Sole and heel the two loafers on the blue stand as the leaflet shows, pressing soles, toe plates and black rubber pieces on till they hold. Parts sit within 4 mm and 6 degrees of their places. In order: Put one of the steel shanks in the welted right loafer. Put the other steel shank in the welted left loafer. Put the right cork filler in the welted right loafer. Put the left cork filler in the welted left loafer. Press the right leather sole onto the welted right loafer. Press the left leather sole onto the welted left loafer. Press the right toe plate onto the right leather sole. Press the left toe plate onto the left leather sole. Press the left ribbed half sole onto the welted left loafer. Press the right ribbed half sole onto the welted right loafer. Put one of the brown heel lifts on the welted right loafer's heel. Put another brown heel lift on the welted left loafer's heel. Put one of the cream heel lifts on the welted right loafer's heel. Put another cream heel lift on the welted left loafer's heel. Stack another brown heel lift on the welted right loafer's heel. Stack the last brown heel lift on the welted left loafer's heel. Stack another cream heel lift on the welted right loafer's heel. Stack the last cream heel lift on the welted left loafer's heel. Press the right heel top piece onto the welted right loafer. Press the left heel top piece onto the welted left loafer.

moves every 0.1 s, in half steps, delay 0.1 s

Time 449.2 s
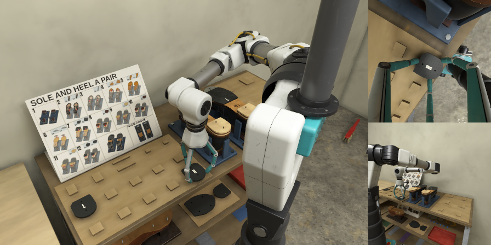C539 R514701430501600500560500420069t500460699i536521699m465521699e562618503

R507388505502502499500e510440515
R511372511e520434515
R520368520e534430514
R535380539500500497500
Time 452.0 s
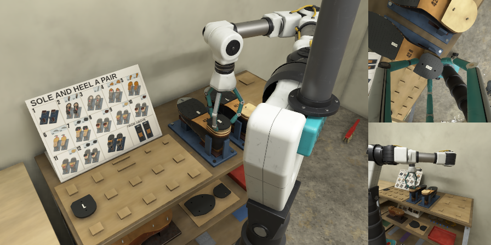C539 R536668457501600500560499420069t500460699i536521699m465521699e610597503

R500510497
R500510497
R500498497
R500496497i476487495m522486495
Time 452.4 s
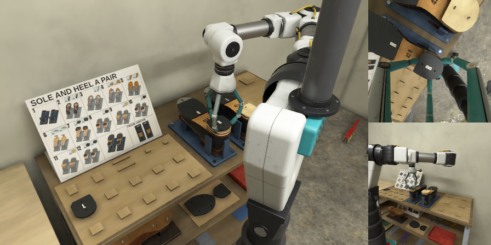C539 R536669457501600500560499420069t500460699i536521699m465521699e610597503

hold
hold
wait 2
R500494497
R500490497
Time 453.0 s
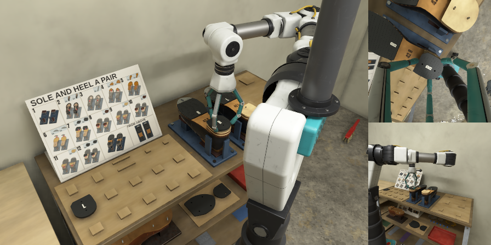C539 R536668457501600500560499420069t500460699i536521699m464520699e610597503

R499488496
R499488496
hold
R500494497i478486495m523486495
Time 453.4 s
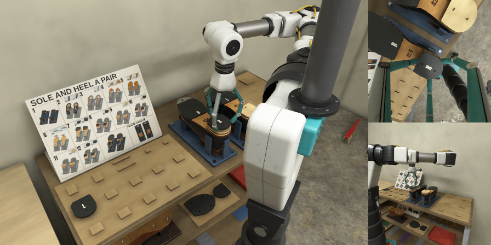C539 R536667457501600500560499420069t500460699i535521699m464520699e610597503

hold
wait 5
R502500496
R502504496
R502508496
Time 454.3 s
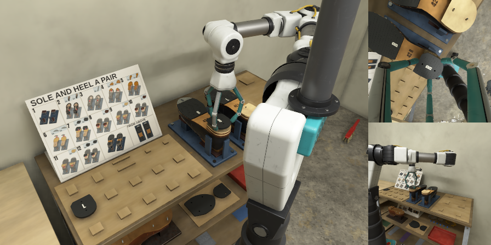C539 R536667457501600500560499420069t500460699i536521699m464520699e610597503

R502510496
R502510496
R500510497
R500510497
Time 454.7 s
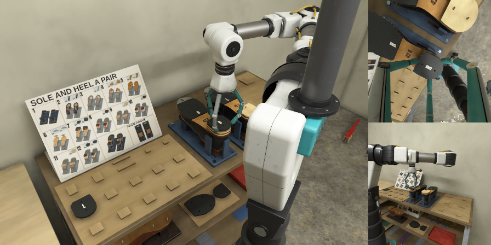C539 R536669457501600500560499420069t500460699i536521699m464520699e611597503

R499510496
R499506496
R500498497
R500496497
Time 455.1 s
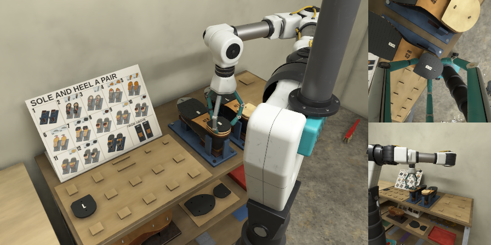C539 R536670457501600500560499420069t500460699i536521699m464520699e611598503

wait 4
Rt500515498i481487496m520489496
Rt500506499i492495499m508495499
Rt500499500i500501500m499500500
Rt500499500i501501500m499500500
Rt500499500i501501500m499501500
Rt500498500i502501500m499501500
Rt500496500i504502500m496502500
Rt500492500i506503500m494503500
